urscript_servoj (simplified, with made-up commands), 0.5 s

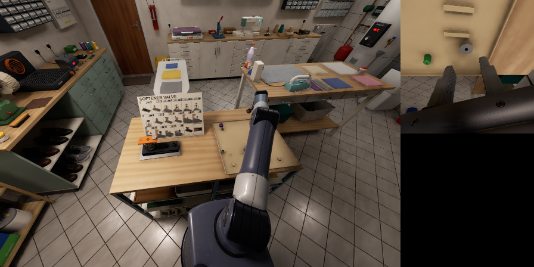R joints 28 79 21 -17 62 -136, 690 -407 92, 15 -38 -91, 92 39 -1, 36. Torso joints 591. Base. Head -8 49. Camera 20 140 754, 65 -10 -75, -15 -99 0
servoj([0.4962, 1.3764, 0.3719, -0.3011, 1.0833, -2.3723])
rq_move(171)
set_torso([0.591])
set_base([0.000, 0.000, 0.0000])
set_head([-0.1457, 0.8501])

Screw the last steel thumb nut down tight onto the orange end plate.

servoj([0.5368, 1.4928, 0.2314, -0.2499, 1.0499, -2.5314])
set_head([-0.1481, 0.8496])
